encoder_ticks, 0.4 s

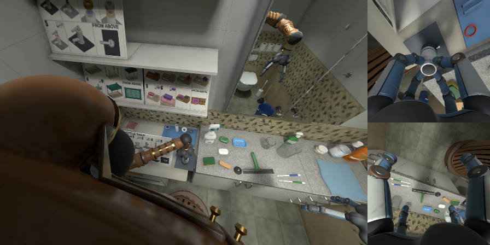R joints 105 76 -99 133 74 -93 -61, 389 -507 478, 0 0 -100, 0 100 0, 195, tips 0 -110 179, 109 0 179, 0 109 179, -109 0 179. L joints -73 -29 45 111 20 -90 -111, 412 229 138, 0 0 -100, 79 61 0, 35, tips 0 27 177, 28 0 177, 0 -28 178, -28 0 177. Torso joints 687. Base. Head 33 54. Camera 95 38 1122, 49 32 -81, 54 -84 0
3246,2917,919,3566,2889,992,1352,195,0,-110,179,109,0,179,0,109,179,-109,0,179,1221,1715,2561,3316,2280,1027,785,35,0,27,177,28,0,177,0,-28,178,-28,0,177,687,0,0,2048,2422,2663

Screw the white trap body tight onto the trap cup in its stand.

3246,2916,919,3566,2888,992,1352,195,0,-110,179,109,0,179,0,109,179,-109,0,179,1222,1714,2559,3320,2281,1028,787,38,0,28,177,29,0,177,0,-29,178,-29,0,177,688,0,0,2048,2422,2663
